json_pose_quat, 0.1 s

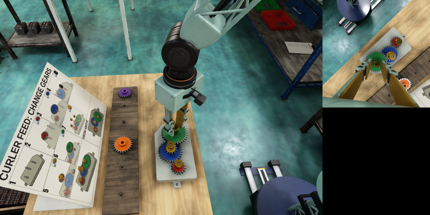R 737 -231 97, 0 0 -100, 77 64 0, 37. Base. Camera 808 171 719, -3 -62 -78, -100 6 -1
{"arm": {"position": [0.737, -0.231, 0.097], "rotation": [0.002, 0.427, 0.904, 0.001], "gripper": 0.037}, "base": [0.000, 0.000, 0.000]}

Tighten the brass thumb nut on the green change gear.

{"arm": {"position": [0.736, -0.231, 0.097], "rotation": [0.002, 0.303, 0.953, 0.001]}}
